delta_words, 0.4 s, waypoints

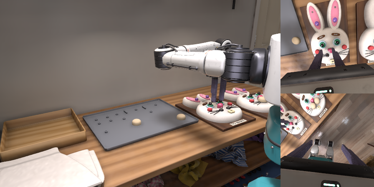R 673 147 792, 0 100 0, 90 0 -45, 128. L 373 380 991, 0 100 1, 90 0 44, 40. Base. Camera 1238, -1 33 95, 100 3 0

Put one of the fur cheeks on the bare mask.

R left 1 L left 98 up 1 near 6 cw 5 open 10 B500500500
